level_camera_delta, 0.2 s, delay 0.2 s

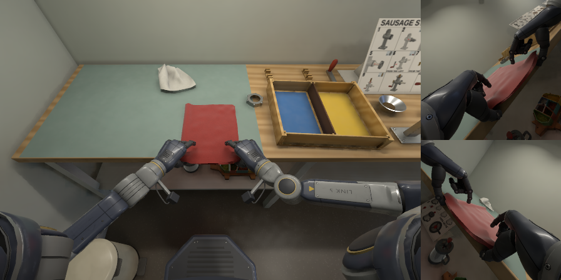R 79 559 333, -33 80 50, -44 -60 67, 42, tips 15 8 125, 15 86 126, 7 44 73, -10 40 65, -21 39 59. L -78 558 332, 33 80 51, -44 60 -67, 41, tips 15 -8 125, 15 -85 126, 7 -44 73, -10 -40 65, -21 -39 59. Base. Head 0 55. Camera 1430, 0 82 57, 100 0 0

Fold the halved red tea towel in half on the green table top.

R504488494500500500488t500509499i500489499m500500499r500501499l500500499 L497489495500500500484t500489499i500511499m500501497r500500498l501500498 B500500500
